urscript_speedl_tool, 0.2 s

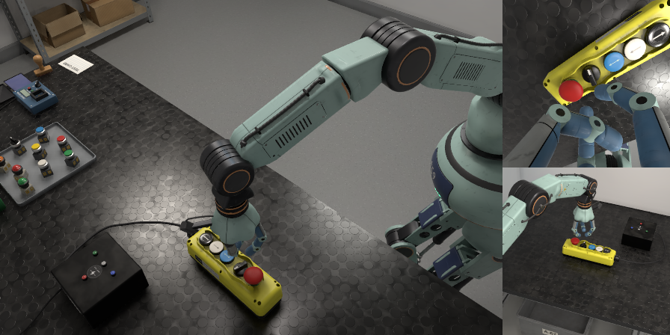R -78 804 539, 0 100 0, 32 0 95, 29, tips 0 28 102, 17 10 147, -17 10 147. Camera 947, -5 72 70, 100 7 0

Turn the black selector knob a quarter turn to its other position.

speedl(in_tool([0.024, -0.009, 0.097, 0.00, 0.00, 0.05]), a=5)
rq_move(205)
set_thumb([0.000, 0.000, 0.000])
set_index([0.000, 0.000, 0.000])
set_middle([0.000, 0.000, 0.000])
